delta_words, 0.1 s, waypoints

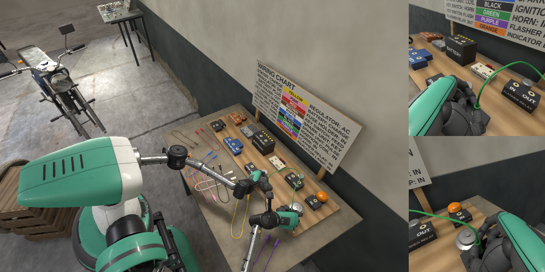R 307 939 414, 34 70 62, 91 -9 -40, 1, tips 21 35 106, 19 57 108, 6 45 63, -10 43 56, -22 42 51. L 238 935 551, 69 72 -3, -7 3 -100, 2, tips 18 -35 105, 18 -58 109, 7 -45 63, -10 -43 56, -22 -41 51. Base. Camera 984, -6 72 69, 100 8 0

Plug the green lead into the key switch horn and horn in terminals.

R left 3 up 5 near 5 tipaway 0 open 2t500498501i500502500m500500500r500499500l500500500 L left 6 up 7 near 1 tipaway 0 open 3t500503501i500498500m500501502r500500499l501500501 B501499500
